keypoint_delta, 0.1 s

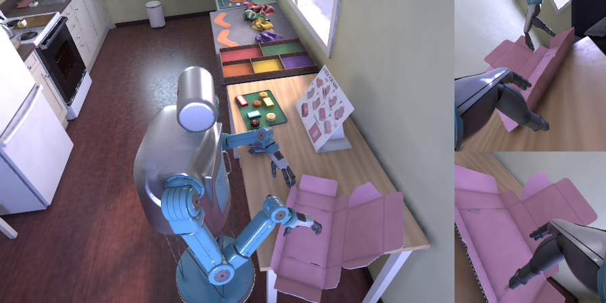R 185 1051 610, 0 100 -1, 100 0 10, 96, tips 15 -12 123, 21 101 126, 4 106 125. L 151 1079 896, 10 97 -24, -58 25 77, 88, tips 15 3 124, 21 -98 127, 4 -101 126. Base. Camera 1166, -6 70 71, 100 9 0

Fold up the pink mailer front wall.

R505496490500500501500500501t500500500i500504498m500500500 L520469463490492506498522552t500490500i500505499m500511500 B500500500
